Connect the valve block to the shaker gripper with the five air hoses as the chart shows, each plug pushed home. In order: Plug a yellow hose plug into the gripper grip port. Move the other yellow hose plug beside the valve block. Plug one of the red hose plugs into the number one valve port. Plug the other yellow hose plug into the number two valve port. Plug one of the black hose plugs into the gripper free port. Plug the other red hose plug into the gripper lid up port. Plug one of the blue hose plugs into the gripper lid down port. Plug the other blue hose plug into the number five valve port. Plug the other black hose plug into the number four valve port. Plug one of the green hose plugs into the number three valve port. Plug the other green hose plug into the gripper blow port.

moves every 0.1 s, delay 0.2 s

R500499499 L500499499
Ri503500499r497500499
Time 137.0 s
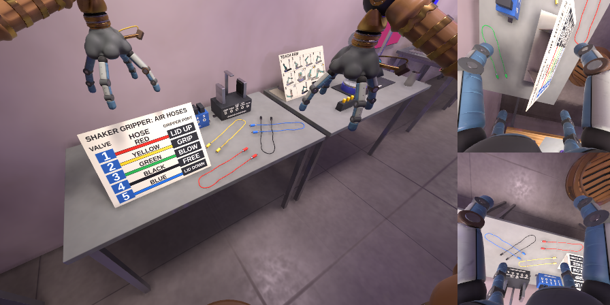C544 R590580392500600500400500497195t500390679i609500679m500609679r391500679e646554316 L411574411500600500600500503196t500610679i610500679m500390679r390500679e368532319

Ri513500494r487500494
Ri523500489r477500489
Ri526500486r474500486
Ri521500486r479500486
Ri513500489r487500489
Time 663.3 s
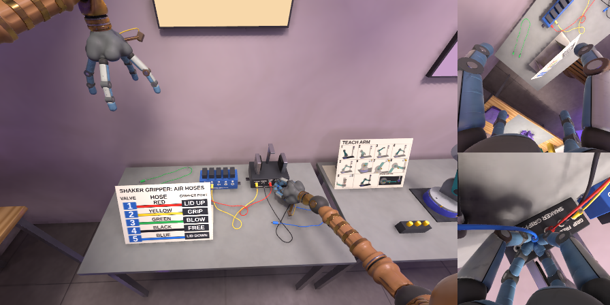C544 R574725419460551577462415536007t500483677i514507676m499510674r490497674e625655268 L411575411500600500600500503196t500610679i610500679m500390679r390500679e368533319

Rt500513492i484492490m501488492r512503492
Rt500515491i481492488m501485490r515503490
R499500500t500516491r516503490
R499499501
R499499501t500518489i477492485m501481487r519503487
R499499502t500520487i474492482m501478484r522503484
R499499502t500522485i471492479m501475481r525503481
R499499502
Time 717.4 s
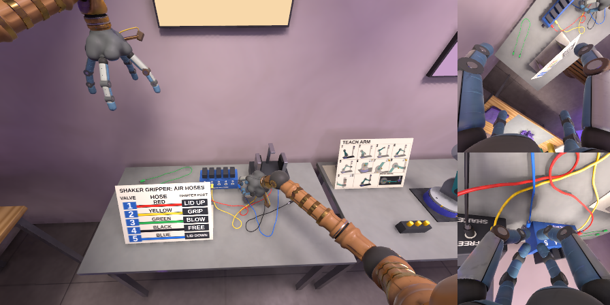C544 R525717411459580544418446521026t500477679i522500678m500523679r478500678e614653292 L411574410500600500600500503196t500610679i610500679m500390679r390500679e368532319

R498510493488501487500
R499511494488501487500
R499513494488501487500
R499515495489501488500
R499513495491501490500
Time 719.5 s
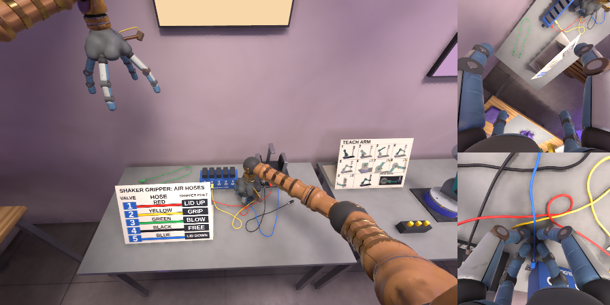C544 R526732404497600506407495536026t500477679i522500678m500523679r478500678e596639322 L411574410500600500600500503196t500610679i610500679m500390679r390500679e368532319

R500502499
R500502499
R501499499
hold
hold
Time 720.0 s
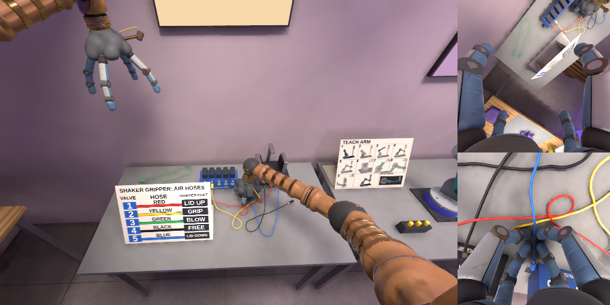C544 R526734404498600506407495536026t500477679i522500678m500523679r478500678e595639322 L411574410500600500600500503196t500610679i610500679m500390679r390500679e368532319

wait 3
Rt500501500m500499500
Rt500507500i495500501m500494500r505500501
Rt500508500i493500501m500492500r507500501
Rt500503499i495500498m500495498r505500498
Rt500507496i488500494m500488494r512500494
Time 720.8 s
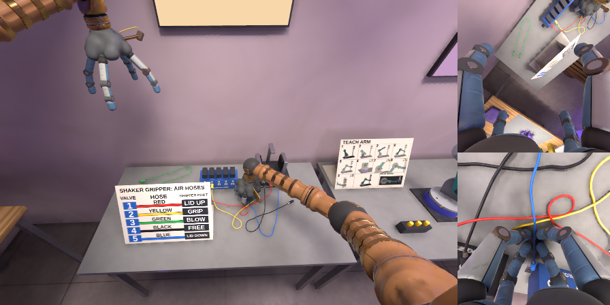C544 R526734404497600506407495536019t500481679i520500679m500520679r479500679e595639322 L411574410500600500600500503196t500610679i610500679m500390679r390500679e368532319

Rt500511495i485500492m500485492r515500492
Rt500510496
hold
hold
hold
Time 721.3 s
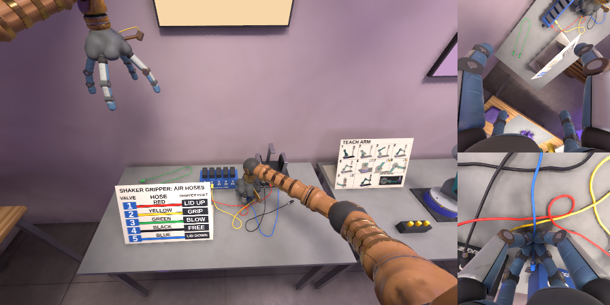C544 R526734404497600506407495536005t500488677i512500676m500513677r486500677e595639322 L411574410500600500600500503196t500610679i610500679m500390679r390500679e368532319

hold
hold
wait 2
R500498499
R500497500502501501500
R499496501504501502500
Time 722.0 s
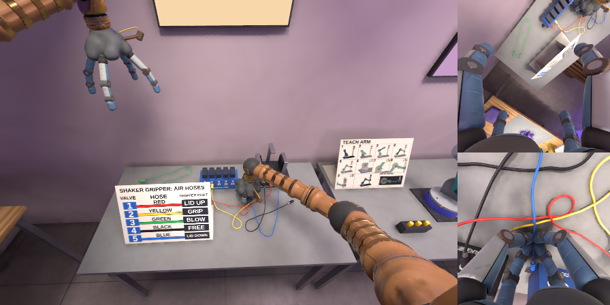C544 R526734404497600506407495536005t500488677i512500676m499513677r486500677e595639322 L411574410500600500600500503196t500610679i610500679m500390679r390500679e368532319

R498496501506500503500
R498496501507500503500
R499497503507501503500
R499499504507501503500
R499500504507501503500
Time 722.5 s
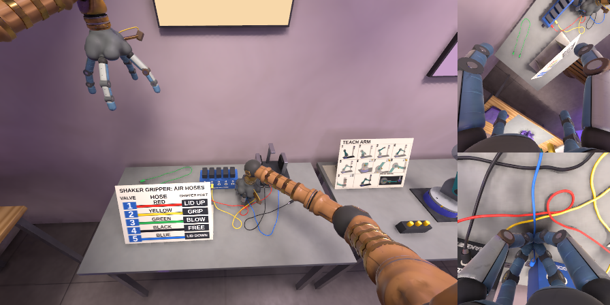C544 R525732405494599514407489536005t500488677i512500676m500513677r486500677e598641319 L411574410500600500600500503196t500610679i610500679m500390679r390500679e368532319

R498500504507500503500m500488493
R498499504506500503500
R498499503506501503500
R498500503506501502500
R498500502506500502500
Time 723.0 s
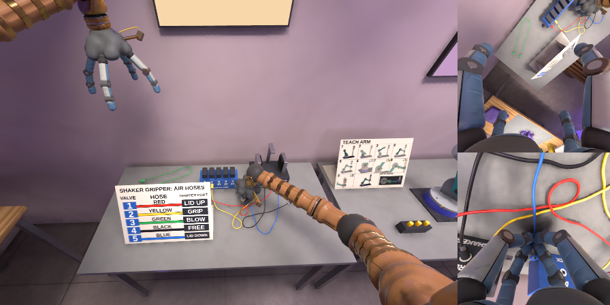C544 R524732409489596526409480535005t500488677i512500676m500512677r486500677e601645313 L411574410500600500600500503196t500610679i610500679m500390679r390500679e368532319

R499500502505500502500
R499500503505501502500
R498499503504501502500
hold
R501499499501500501500
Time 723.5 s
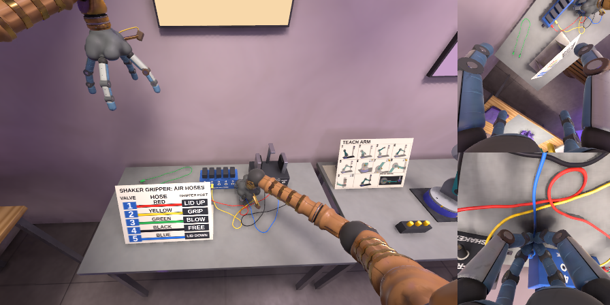C544 R522732411485592537410472534005t500488677i512500676m500512677r486500677e602649309 L411574410500600500600500503196t500610679i610500679m500390679r390500679e368532319

R501499499
hold
hold
hold
R503498496500500499500
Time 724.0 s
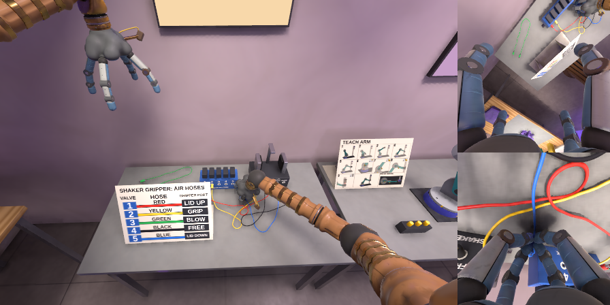C544 R522732412484591538411471534005t500488677i512500676m500512677r486500677e602649308 L411574410500600500600500503196t500610679i610500679m500390679r390500679e368532319

R505496492499500499500
R507494489498500499500
R508492486497500499500e508495501
R507491485496500498500
R506492485496501498500
